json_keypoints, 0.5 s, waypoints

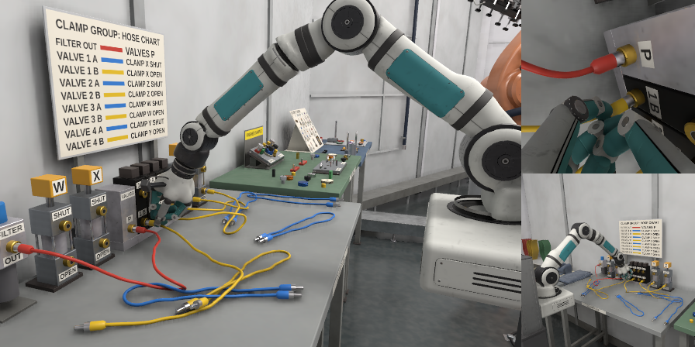R 784 51 57, 47 6 -88, 40 -91 14, 14, tips 0 -6 144, -20 7 93, 17 23 146, -8 6 147, 12 4 124. Base. Camera 160 806 393, 40 -89 -22, -91 -41 1
{"arm": {"points": [727.7, 43.3, 162.9, 777.4, 66.4, 54.8, 790.8, 35.8, 59.7], "thumb": [0.0, -6.1, 143.6], "index": [-19.9, 6.8, 93.1], "middle": [16.6, 23.2, 146.3], "ring": [-7.9, 6.0, 146.5], "little": [12.4, 3.7, 124.3]}, "base": [0.0, 0.0, 0.000]}

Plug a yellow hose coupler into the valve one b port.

{"arm": {"points": [727.1, 41.5, 163.2, 776.8, 67.9, 55.2, 793.0, 30.3, 61.4], "thumb": [0.0, 16.9, 126.6], "index": [-20.0, 6.7, 93.9], "middle": [16.6, 23.4, 146.3], "ring": [10.3, 3.8, 140.8], "little": [12.7, 3.6, 124.0]}, "base": [-0.1, 0.1, 0.000]}
